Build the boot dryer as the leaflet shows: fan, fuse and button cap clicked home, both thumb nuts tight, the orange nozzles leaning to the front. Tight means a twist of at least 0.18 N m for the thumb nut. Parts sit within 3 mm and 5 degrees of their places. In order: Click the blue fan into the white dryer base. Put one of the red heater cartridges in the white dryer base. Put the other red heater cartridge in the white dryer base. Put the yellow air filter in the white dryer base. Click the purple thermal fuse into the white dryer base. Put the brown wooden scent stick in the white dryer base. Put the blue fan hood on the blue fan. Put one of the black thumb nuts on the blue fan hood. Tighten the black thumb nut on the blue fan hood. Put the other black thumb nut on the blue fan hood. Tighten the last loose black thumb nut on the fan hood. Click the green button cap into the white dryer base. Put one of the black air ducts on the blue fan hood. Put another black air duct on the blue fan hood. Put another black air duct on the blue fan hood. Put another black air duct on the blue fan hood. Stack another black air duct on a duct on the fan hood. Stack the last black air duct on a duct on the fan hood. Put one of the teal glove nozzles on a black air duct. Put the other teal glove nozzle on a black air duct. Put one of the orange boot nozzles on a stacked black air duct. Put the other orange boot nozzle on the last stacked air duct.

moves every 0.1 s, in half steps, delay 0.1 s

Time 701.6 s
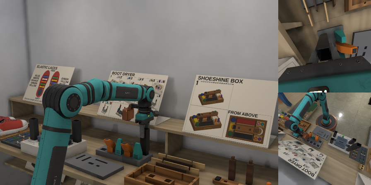C512 R507644643499600500442500418033

R497406501
R495388502
R490378502
R476374504
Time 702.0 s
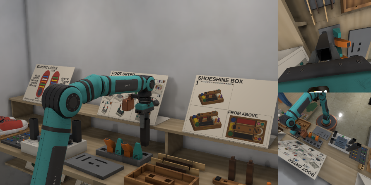C512 R506628643499600500442500418033

R460378510
R434392518
R416410525
R395438531
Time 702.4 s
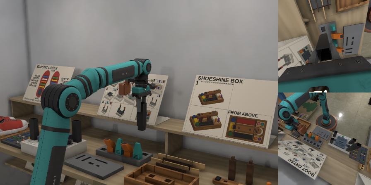C512 R497606646500600500442500418033

R384458532
R378478536
R376488535
R375496537
